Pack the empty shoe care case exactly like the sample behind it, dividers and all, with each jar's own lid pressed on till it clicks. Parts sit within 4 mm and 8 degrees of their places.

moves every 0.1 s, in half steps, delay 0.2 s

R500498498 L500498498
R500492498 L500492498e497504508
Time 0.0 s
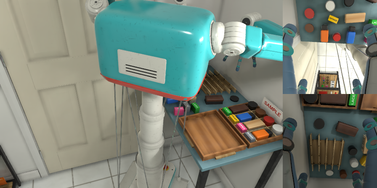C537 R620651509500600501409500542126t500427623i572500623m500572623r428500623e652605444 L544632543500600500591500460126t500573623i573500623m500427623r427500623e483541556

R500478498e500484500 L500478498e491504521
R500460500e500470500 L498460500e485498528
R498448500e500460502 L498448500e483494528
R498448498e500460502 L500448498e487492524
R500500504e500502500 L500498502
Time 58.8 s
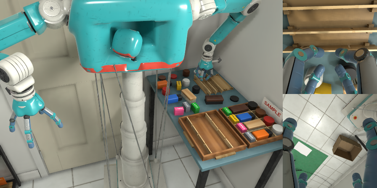C537 R413635377500600500599500512126t500427623i572500623m500572623r428500623e352590416 L590701546500600500588500453030t500521623i522500623m500478623r478500623e618583528

hold
hold
hold
hold
L498498498
hold
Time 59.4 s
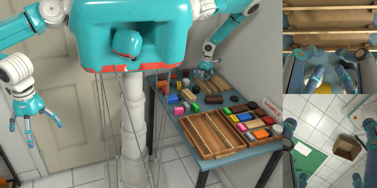C537 R413634377500600500599500512126t500427623i572500623m500572623r428500623e352590416 L590701546500600500588500453030t500521623i522500623m500478623r478500623e618583528

hold
L500498500
hold
L500500500
L500516500500498500500
L502532502
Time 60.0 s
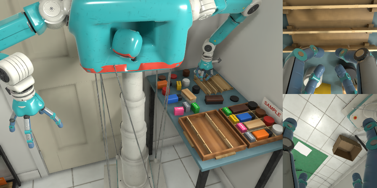C537 R413634377500600500599500512126t500427623i572500623m500572623r428500623e352590416 L590702546500600500588500453030t500521623i522500623m500478623r478500623e618583528

L502542502500498500500
L500540502500498500500
L500530500
L500516500
L500506500
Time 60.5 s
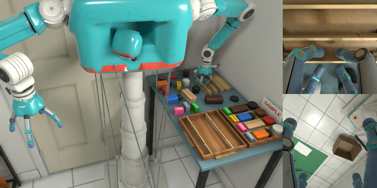C537 R413634377500600500599500512126t500427623i572500623m500572623r428500623e352590416 L590712546500600500589500454030t500521623i522500623m500478623r478500623e614591530

hold
hold
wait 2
Lt500495500i496500500m500504500r504500500
hold
Li496500500r504500500
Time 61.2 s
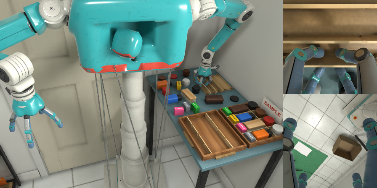C537 R413634377500600500599500512126t500427623i572500623m500572623r428500623e352590416 L590713546500600500589500454030t500521623i522500623m500478623r478500623e614592530

L500498500t500495500i495500500m500504500r505500500
Lt500496500m500504500r505500500
Lt500496500i495500500m500504500
Lt500495500i495500500m500504500r505500500
Li495500500m500504500r505500500
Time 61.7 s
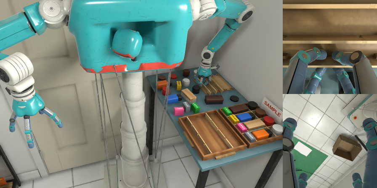C537 R413634377500600500599500512126t500427623i572500623m500572623r428500623e352590416 L590713546500600500589500454016t500513623i515500623m500484623r485500623e614592530

Lt500495500i495500500m500504500r505500500
Lt500495500i495500500m500505500r505500500
Lt500501500i495500500m500505500r500500499
Lt500499499i498500499m500501499r502500499
Lt500492496i490500495m500509495r512500494
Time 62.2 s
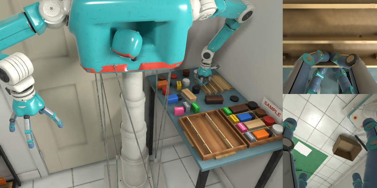C537 R413634377500600500599500512126t500427623i572500623m500572623r428500623e352590416 L590713546500600500589500454008t500509624i510500624m500488624r489500624e614592530

Lt500485492i482500488m500517489r520500488
Lt500482489i477500483m500523484r525500483
L500492500m500522485
L500482500m500521486r523500484
L502460498500498500500i479500485
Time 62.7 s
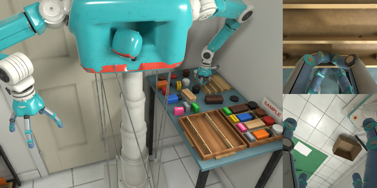C537 R413634377500600500599500512126t500427623i572500623m500572623r428500623e352590416 L590713546500600500589500454003t500507623i507500622m500491622r491500623e614592530

L501436490500496500500
L498430470500488500500
L496444438500478500500
L495466406500464500500
L495484380500454500500
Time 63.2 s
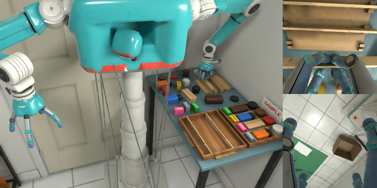C537 R413634377500600500599500512126t500427623i572500623m500572623r428500623e352590416 L590699539500600500593500463003t500507623i507500622m500491622r491500623e620581525

L494496366500450502500
L493498362498448502500
L494498364498446500500
L494498364500446500500
L494498364500446502500
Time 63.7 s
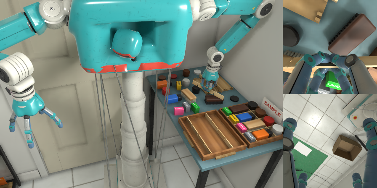C537 R413634377500600500599500512126t500427623i572500623m500572623r428500623e352590416 L588697504499600499600501508003t500507623i507500622m500491622r491500623e627582511

L494498364500446502500
L494500364500448500500e508544447
L494498364500448500500e504548447
L494498364500446502500
L494498364502446502500
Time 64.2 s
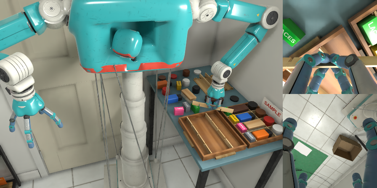C537 R413634377500600500599500512126t500427623i572500623m500572623r428500623e352590416 L585697467499600499584501554003t500507623i507500622m500491622r491500623e629593498

L494500370502448500500
L495504378500452500500
L496512402500462500500i479501485m499520487r522501485
L496524436500476500500
L498526468498486500500
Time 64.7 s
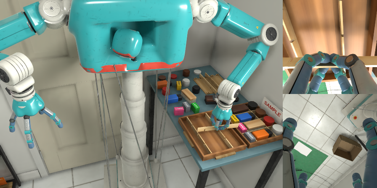C537 R413635377500600500599500512126t500427623i572500623m500572623r428500623e352590416 L584698436498600500554501584003t500507623i507500622m500491622r491500623e626606486

L501518490i479501485m499520487r522501485
L502508500i479501485m499520487r522501485
L500502502i479501485m499520487r522501485
Li479501485m499520487r522501485
Li479501485m499520487r522501485
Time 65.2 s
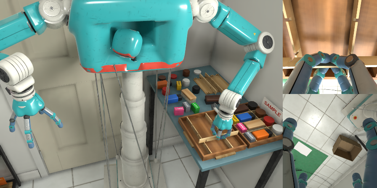C537 R413635377500600500599500512126t500427623i572500623m500572623r428500623e352590416 L583703430498600499547502588003t500507623i507500622m500491622r491500623e622614481

Li479501485m499520487r522501485
Li479502485m499520487r522502485
Lt500484489i479502485m499520487r522502485
Li479502485m499520487r522502485
Li479502485m499520487r522502485
Li479502485m499520487r522502485
L500496502i479502485m499520487r522502485
Li479502485m499520487r522502485
Li479502485m499520487r522502485
Li479502485m499520487r522502485
Li479502485m499520487r522502485
L496500500500500498500i479502485m499520487r522502485
L492502499500498496500i479502485m499520487r522502485
Li479502485m499520487r522502485
Li479502485m499520487r522502485
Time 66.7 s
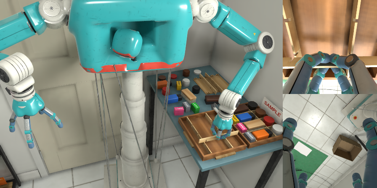C537 R413635377500600500599500512126t500427623i572500623m500572623r428500623e352590416 L583704430499600499547502588003t500507623i507500622m500491622r491500623e622614481

Li479502485m499520487r522502485
Li479502485m499520487r522502485
Li479502485m499520487r522502485
Li479502485m498520487r522502485
Li479502485m498520487r522502485
L500498500i479502485m498520487r522502485
L500502500i479502485m498520487r522502485
L500504500i479502485m498520487r522502485
L500504500i479502485m498520487r522502485
L502502502i479502485m498520487r522503485
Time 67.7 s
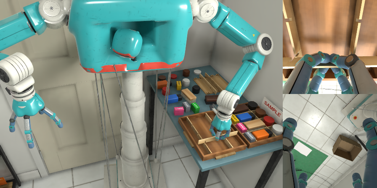C537 R413635377500600500599500512126t500427623i572500623m500572623r428500623e352590416 L582705429500600499546501589003t500507623i507500622m500491622r491500623e621616481

L502500502i479503485m498520487r522503485
L502500502i479503485m498520487r522503485
L502500502i479503485m498520487r522503485
L502500502500500498500i479503485m498520487r522503485
L500500502i479503485m498520487r522503485
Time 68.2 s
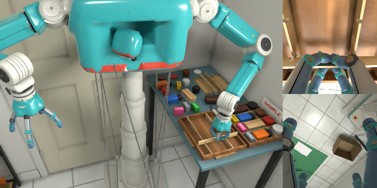C537 R413635377500600500599500512126t500427623i572500623m500572623r428500623e352590416 L583706429500600499546501589003t500507623i507500622m500491622r491500623e621616481

L498500500i479503485m498520487r522503485
L496500500500500498500i479503485m498520487r522503485
L498502500491500495500i479503485m498520487r522503485
L498504502485500492500i479503485m498520487r522503485
L498504504485500494500i479503485m498520487r522503485
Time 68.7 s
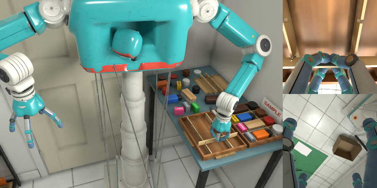C537 R413635377500600500599500512126t500427623i572500623m500572623r428500623e352590416 L583707429501600499546501589003t500507623i507500622m500491622r491500623e620617481

L498504504487500495500i479503485m498520487r522503485
L498502502i479503485m498520487r522503485
L498500504i479503485m498520487r522503485
L498500504i479503485m498520487r522503485
L498500504502500500500t499483489i479503485m498520487r522503485
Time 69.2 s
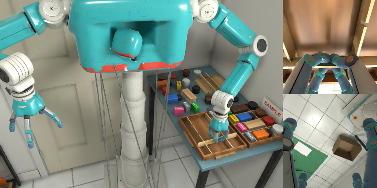C537 R413634377500600500599500512126t500427623i572500623m500572623r428500623e352590416 L583709430506599488546508588003t500507623i507500622m500491622r491500623e619619486

L500500502508500503500i479503485m498520487r522503485
L500502500517500506500t499484489i479503485m498520487r522503485
L502500498t499484489i479503485m498520487r522503485
L500498498504500502500t499484489i479503485m498520487r522503486
Lt499484489i479503485m498520488r522503486
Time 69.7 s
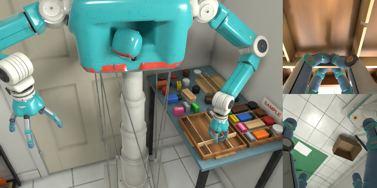C537 R413635377500600500599500512126t500427623i572500623m500572623r428500623e352590416 L582709430504600495546502589003t500507622i507500622m500491622r491500622e619619482

Lt499484489i479503485m498520487r522503485
Lt499484489i479503485m498520487r522503485
L500496500498502500500t499484489i479503485m498520487r522503485
L500494498496502498500t499484489i479503485m498519487r522503485
L500494500t499484489i479503485m498520487r522503485
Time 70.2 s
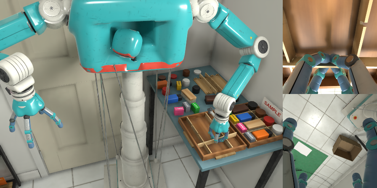C537 R413635377500600500599500512126t500427623i572500623m500572623r428500623e352590416 L582709430504600495547502588003t500507622i507500622m500491622r491500623e619619482

Lt499483489i479503485m498519487r522503485
Lt499483489i479503485m498519487r522503485
L498498500t499483489i479503485m498519487r522503485
L500498500492500503500t499483489i479503485m498519487r522503485
L502496502487500506500i479503485m498519487r522503485
